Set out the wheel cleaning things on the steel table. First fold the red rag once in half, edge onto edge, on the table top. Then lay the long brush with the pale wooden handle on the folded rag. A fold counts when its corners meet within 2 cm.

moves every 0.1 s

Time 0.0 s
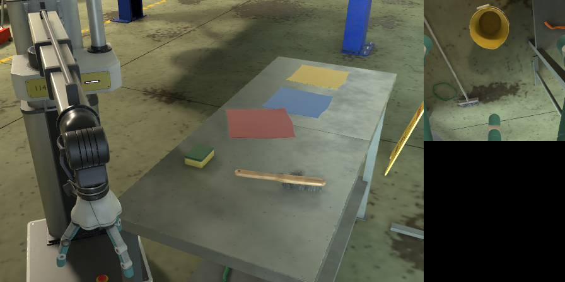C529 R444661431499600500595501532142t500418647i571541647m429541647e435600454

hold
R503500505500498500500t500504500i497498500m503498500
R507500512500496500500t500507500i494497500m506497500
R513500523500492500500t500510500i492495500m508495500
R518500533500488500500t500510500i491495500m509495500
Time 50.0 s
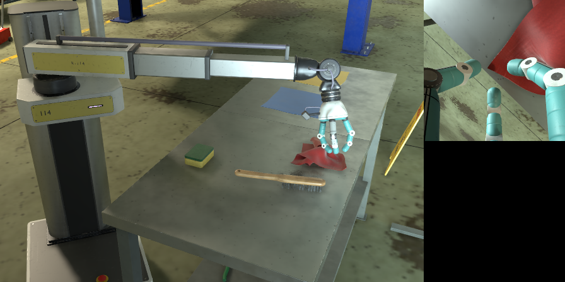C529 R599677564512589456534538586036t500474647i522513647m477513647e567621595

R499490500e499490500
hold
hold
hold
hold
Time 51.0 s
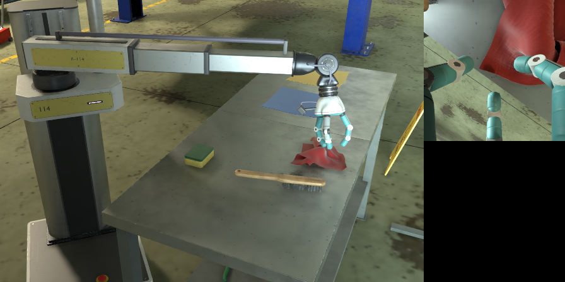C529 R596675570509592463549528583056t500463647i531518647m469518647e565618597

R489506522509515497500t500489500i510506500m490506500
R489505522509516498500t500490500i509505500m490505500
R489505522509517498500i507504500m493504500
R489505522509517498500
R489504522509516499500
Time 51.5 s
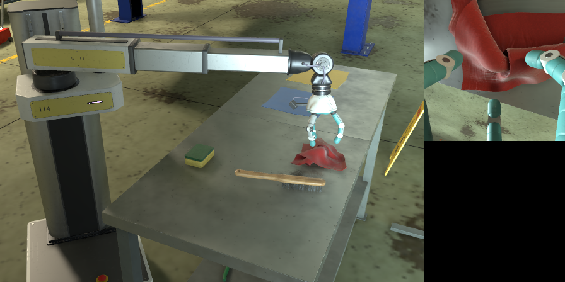C529 R590678583505597476573513567080t500452647i542524647m458524647e562618600

R490504522509516499500
R490503522509517500500
R489502522509517500500
R489502522508517501500
R489501522508516501500
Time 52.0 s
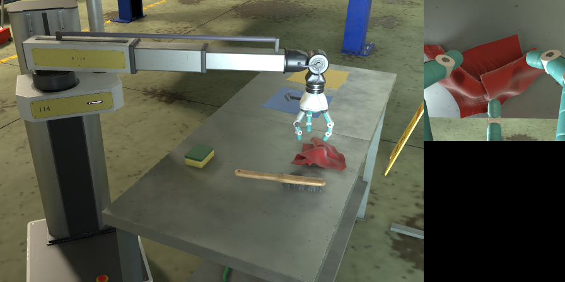C529 R585679594500599490589505546081t500452647i542524647m458524647e559618603

R489501522508516502500
R489500521508517502500
R490500521507517502500
R490499519507515503500
R492499516506512503500
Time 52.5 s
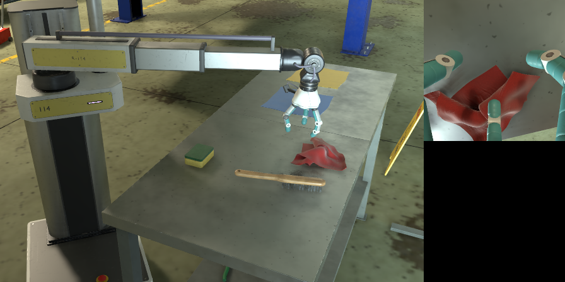C529 R579680606495600505599504516081t500452647i542524647m458524647e556618606

R495499512504509502500
R496499508503506501500
R498499504
R499500501500501500500
hold
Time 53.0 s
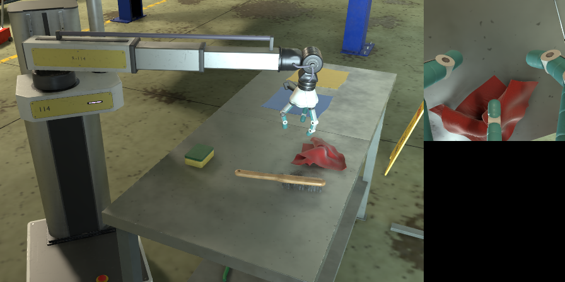C529 R577679609494599508600505508081t500452647i542524647m458524647e555618607

hold
hold
R500505500e501505499
R500513500e501513499
R500520500e501520499
R500520500e501520499
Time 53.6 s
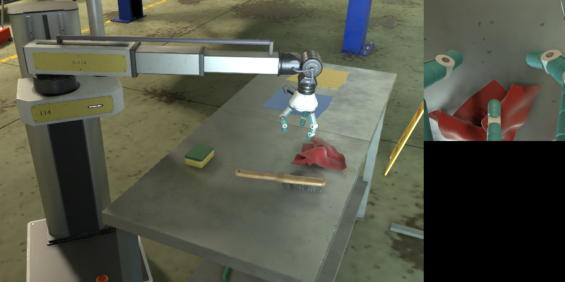C529 R577684609494599508600505508081t500452647i542524647m458524647e555623607

R500515500e501515499
hold
hold
hold
hold
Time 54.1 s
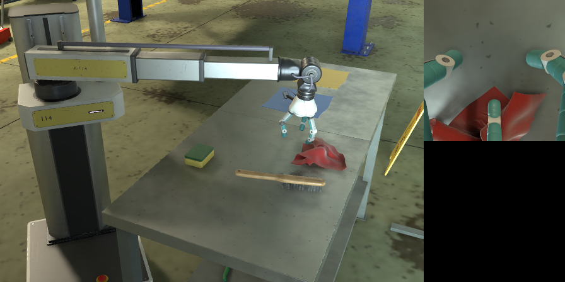C529 R577688609494599508600505508081t500452647i542524647m458524647e555627607

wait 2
R500501500
R500502500
R500503500
R500504500
R500504500
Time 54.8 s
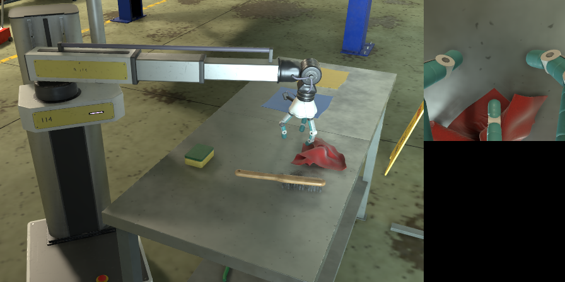C529 R577689609494599508600505508081t500452647i542524647m458524647e556628607

R500504500
R500500500
hold
hold
hold
hold
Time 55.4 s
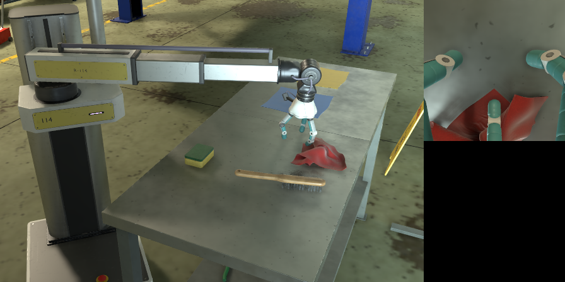C529 R577690609495600508600505508081t500452647i542524647m458524647e555629607

R497500504
R493500509
R489500516
R485500521
R482500524
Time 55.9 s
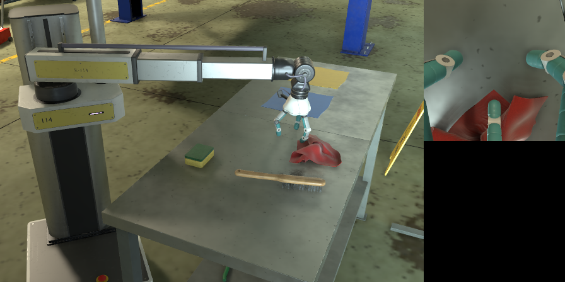C529 R572690616495600508600505508081t500452647i542524647m457525647e551629612

R481499525
R481500527
R480500527
R480500526
R481499526m501499500
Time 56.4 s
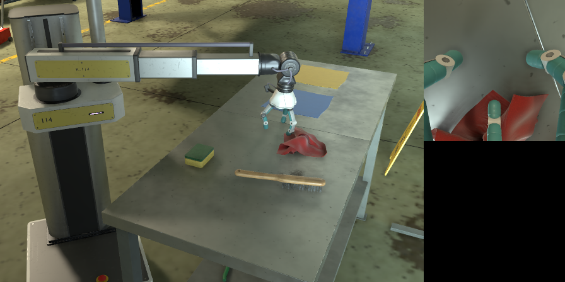C529 R563690629495600508600505508082t500452647i542524647m457525646e541629624

R481499527
R481500527501500501500m502499500
R483500523m501500500
R486500519
R490499514
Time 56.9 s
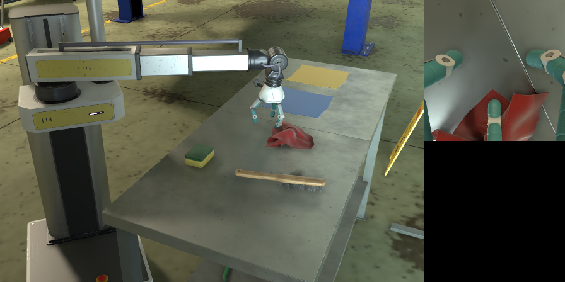C529 R554690642494600508600505508081t500452647i542524647m458524646e532629635

R493499509
R496500505
hold
R500500500
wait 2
R500494500e501495499
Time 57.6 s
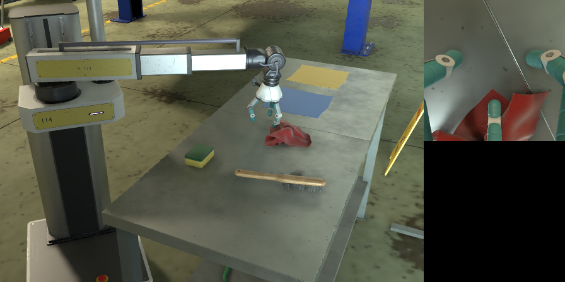C529 R552690644494599508600505508081t500452647i542524647m458524646e531629637

R500486500e500486499
R500480499e500480499
R500479499e500479499
R500483500e500484500
hold
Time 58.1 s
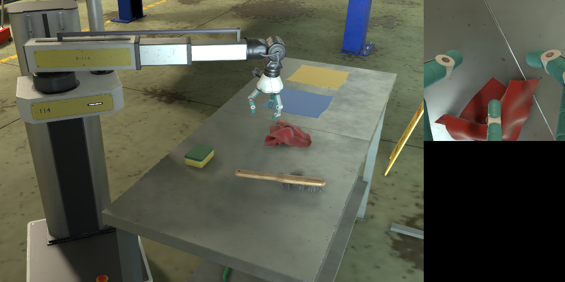C529 R552681644494599508600505508081t500452647i542524647m458524646e531620637

hold
hold
R502500497500503500500t500498500i502501500m498501500
R504500493499506500500
R507500488498509500500t500498500
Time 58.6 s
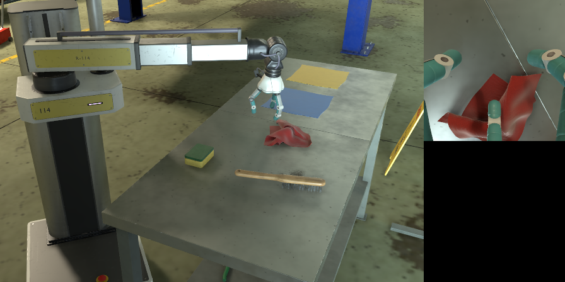C529 R553681643494599508600505504083t500450647i543525647m457525646e531620636

R509500485498513500500
R511500482498516500500
R512500480497517500500
R512500479497517500500
R512500480497517499500
